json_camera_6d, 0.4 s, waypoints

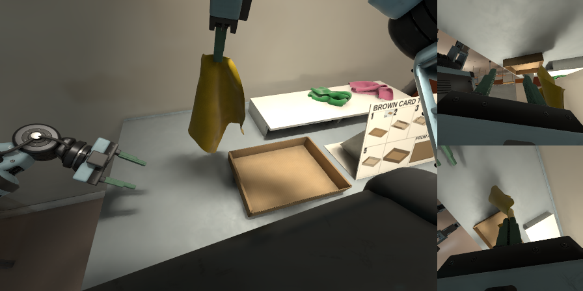R -1 -209 355, -12 47 88, 2 -88 47, 2. L -235 82 443, 79 42 45, 21 -87 44, 58. Base. Head -17 49. Camera 569, 0 -66 -75
{"right": {"position": [-0.001, -0.209, 0.355], "rotation": [-0.993, -0.075, -0.094, 0.022, -0.882, 0.471], "gripper": 0.002}, "left": {"position": [-0.235, 0.082, 0.443], "rotation": [-0.579, 0.251, 0.776, 0.213, -0.872, 0.441], "gripper": 0.058}, "base": [0.000, 0.000, 0.000], "head": [-0.300, 0.851]}

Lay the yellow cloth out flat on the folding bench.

{"right": {"position": [-0.016, -0.189, 0.349], "rotation": [-0.971, 0.150, -0.187, -0.223, -0.854, 0.470], "gripper": 0.000}, "left": {"position": [-0.231, 0.074, 0.440], "rotation": [-0.446, 0.505, 0.739, -0.058, -0.840, 0.539], "gripper": 0.058}, "base": [0.000, 0.000, 0.000], "head": [-0.300, 0.851]}
